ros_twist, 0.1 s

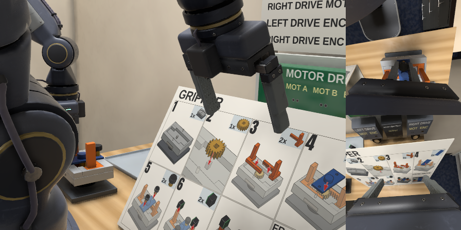R 352 -240 272, 42 0 -91, -1 -100 0, 110. L 302 241 102, 0 0 -100, 25 97 0, 25. Base. Camera -29 -571 379, 61 76 -22, 79 -62 1

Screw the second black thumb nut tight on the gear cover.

right_twist: {linear: {x: 0.000, y: 0.000, z: 0.000}, angular: {x: 0.00, y: 0.00, z: 0.00}}
right_gripper: {position: 0.110}
left_twist: {linear: {x: 0.000, y: 0.000, z: 0.000}, angular: {x: 0.00, y: 0.00, z: -0.04}}
left_gripper: {position: 0.039}
cmd_vel: {linear: {x: 0.000, y: 0.000}, angular: {z: 0.00}}
